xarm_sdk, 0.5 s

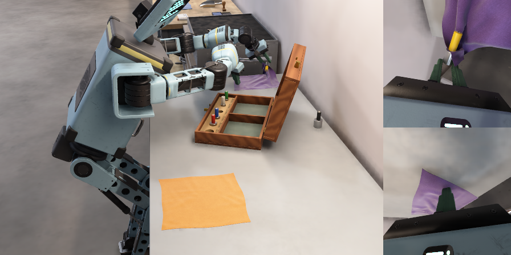R 591 193 21, 35 23 -91, -55 84 0, 0. L 793 333 58, 62 12 -77, -74 42 -53, 23. Base. Camera -9 -1659 794, 17 87 -47, 98 -21 -4
right.set_servo_cartesian([590.8, 193.4, 21.3, -179.9, 24.7, -146.7])
right.set_gripper_position(0)
left.set_servo_cartesian([793.3, 333.1, 57.6, -145.7, 20.4, -106.5])
left.set_gripper_position(178)
base.move(0.0, 0.0, 0.0)

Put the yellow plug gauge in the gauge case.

right.set_servo_cartesian([591.0, 193.5, 16.1, -179.9, 24.8, -146.7])
left.set_servo_cartesian([793.1, 333.0, 57.7, -145.6, 20.4, -106.6])
left.set_gripper_position(103)
base.move(-0.1, 0.0, 0.0)
